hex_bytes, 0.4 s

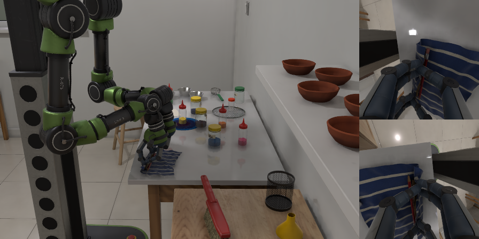R -141 695 1301, -39 92 -1, -92 -39 11, 0, tips 0 -5 142, 12 5 144, -12 6 144. L -116 697 1409, -45 89 0, 89 44 -11, 0, tips 0 4 142, 12 -5 144, -12 -5 144. Base. Camera 728, 0 37 93, 100 1 0

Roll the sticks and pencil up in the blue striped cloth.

8087C2802732824805FFF8008008008008008008008008008068667EB8F27D07FDFFF800800800800800800800800800800800800
